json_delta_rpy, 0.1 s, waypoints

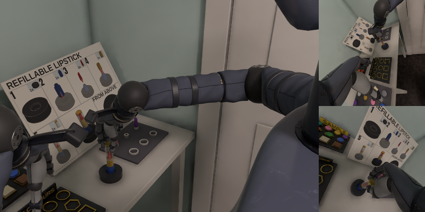R 614 -205 111, 2 -1 -100, 98 -19 3, 16, tips 15 32 124, 24 62 125, 6 62 125, -11 43 56, -22 42 51. L 474 75 231, 0 0 -100, -74 67 0, 96, tips 15 12 123, 21 -106 124, 4 -106 125, -13 -107 122, -28 -104 102. Base. Camera 16 292 662, 56 -67 -49, -77 -64 0

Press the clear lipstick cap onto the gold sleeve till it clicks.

{"right": {"position": {"x": 0.8, "y": 0.6, "z": -9.1}, "grip": 0.01, "thumb": {"thumb_x": 0.0, "thumb_y": 18.0, "thumb_z": -6.0}, "index": {"index_x": -1.0, "index_y": -7.0, "index_z": -2.0}, "middle": {"middle_x": 0.0, "middle_y": -9.0, "middle_z": -4.0}, "ring": {"ring_x": -0.2, "ring_y": 0.3, "ring_z": -0.3}, "little": {"little_x": 0.7, "little_y": -0.9, "little_z": -0.3}}, "left": {"position": {"x": 0.4, "y": 0.1, "z": -0.7}, "rotation": {"roll": -0.1, "pitch": 0.0, "yaw": 0.8}}, "base": {"forward": -0.3, "left": 0.0, "turn_left": 0.0}}
